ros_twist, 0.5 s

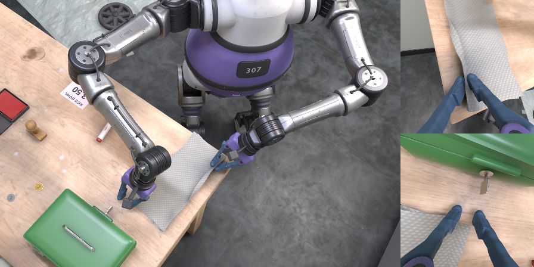R 560 -466 22, 15 -43 -89, -75 -63 18, 22. L 490 -189 21, 11 -66 -74, -69 -59 42, 2. Camera 878 -371 1108, -41 12 -90, 16 98 6

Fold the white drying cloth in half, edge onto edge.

right_twist: {linear: {x: -0.007, y: -0.007, z: -0.005}, angular: {x: 0.00, y: 0.00, z: 0.00}}
right_gripper: {position: 0.022}
left_twist: {linear: {x: 0.000, y: 0.000, z: 0.000}, angular: {x: 0.00, y: 0.00, z: 0.00}}
left_gripper: {position: 0.000}
